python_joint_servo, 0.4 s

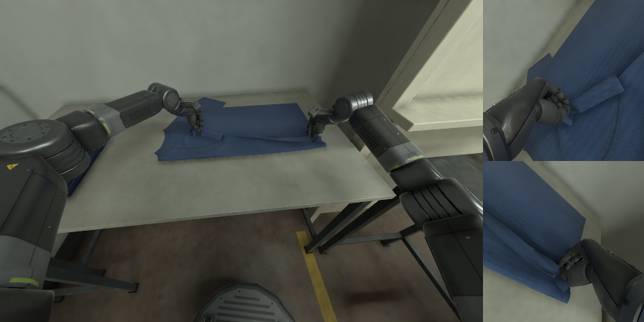R joints 79 29 -52 61 53 -68 12, 720 -234 25, 0 0 -100, 98 19 0, 0, tips 13 46 121, 21 58 125, 3 57 125, -12 56 122, -28 57 109. L joints 101 34 -99 56 90 -48 10, 729 258 29, -1 0 -100, -97 24 1, 0, tips 18 -45 122, 22 -59 126, 4 -55 124, -12 -56 122, -28 -57 109. Torso joints 180. Base. Head 5 38. Camera 165 8 460, 67 7 -74, 9 -100 -1
right.servo_j([1.381, 0.506, -0.909, 1.072, 0.924, -1.180, 0.213])
right.gripper.move(0.000)
right.move_thumb(0.013, 0.046, 0.121)
right.move_index(0.021, 0.058, 0.125)
right.move_middle(0.003, 0.057, 0.125)
right.move_ring(-0.012, 0.056, 0.122)
right.move_little(-0.028, 0.057, 0.109)
left.servo_j([1.769, 0.590, -1.732, 0.969, 1.573, -0.830, 0.170])
left.gripper.move(0.000)
left.move_thumb(0.018, -0.045, 0.122)
left.move_index(0.022, -0.059, 0.126)
left.move_middle(0.004, -0.055, 0.124)
left.move_ring(-0.012, -0.056, 0.122)
left.move_little(-0.028, -0.057, 0.109)
torso.move(0.180)
base.move(0.000, 0.000, 0.000)
head.move(0.089, 0.663)

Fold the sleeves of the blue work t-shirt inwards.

right.servo_j([1.403, 0.465, -0.910, 0.990, 0.924, -1.158, 0.178])
right.gripper.move(0.030)
right.move_thumb(0.016, 0.022, 0.124)
right.move_index(0.021, 0.071, 0.125)
right.move_middle(0.004, 0.070, 0.125)
right.move_ring(-0.012, 0.071, 0.122)
right.move_little(-0.029, 0.072, 0.109)
left.servo_j([1.751, 0.541, -1.713, 0.881, 1.595, -0.833, 0.119])
left.gripper.move(0.030)
left.move_thumb(0.015, -0.022, 0.124)
left.move_index(0.021, -0.070, 0.125)
left.move_middle(0.004, -0.070, 0.125)
left.move_ring(-0.012, -0.070, 0.121)
left.move_little(-0.028, -0.072, 0.109)
